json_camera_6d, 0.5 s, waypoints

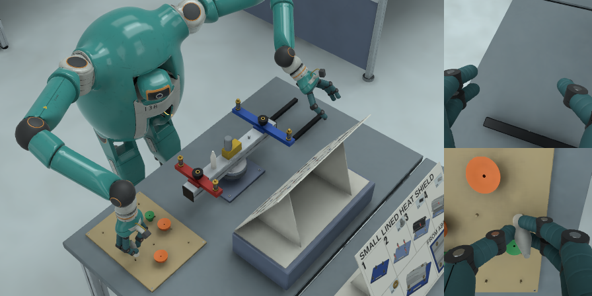R -254 285 1794, 4 71 71, -63 57 -53, 4, tips 0 -10 144, 12 8 145, -12 14 147. L 372 -147 2135, 68 69 24, -46 66 -59, 90, tips 0 54 146, 12 -53 147, -12 -53 146. Base. Camera 1560, -3 -69 -73
{"right": {"position": [-0.254, 0.285, 1.794], "rotation": [0.777, 0.420, -0.468, -0.627, 0.571, -0.530], "gripper": 0.004, "thumb": [0.000, -0.010, 0.144], "index": [0.012, 0.008, 0.145], "middle": [-0.012, 0.014, 0.147]}, "left": {"position": [0.372, -0.147, 2.135], "rotation": [0.570, -0.294, -0.767, -0.457, 0.662, -0.594], "gripper": 0.090, "thumb": [0.000, 0.054, 0.146], "index": [0.012, -0.053, 0.147], "middle": [-0.012, -0.053, 0.146]}, "base": [0.000, 0.000, 0.000]}

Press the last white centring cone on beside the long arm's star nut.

{"right": {"position": [-0.154, 0.141, 1.810], "rotation": [0.537, 0.030, -0.843, -0.731, 0.515, -0.447], "gripper": 0.000, "thumb": [0.000, 0.014, 0.131], "index": [0.012, -0.008, 0.137], "middle": [-0.012, -0.010, 0.135]}, "left": {"position": [0.372, -0.147, 2.135], "rotation": [0.570, -0.294, -0.767, -0.457, 0.662, -0.594], "gripper": 0.090, "thumb": [0.000, 0.054, 0.146], "index": [0.012, -0.053, 0.147], "middle": [-0.012, -0.053, 0.147]}, "base": [0.000, 0.000, 0.000]}
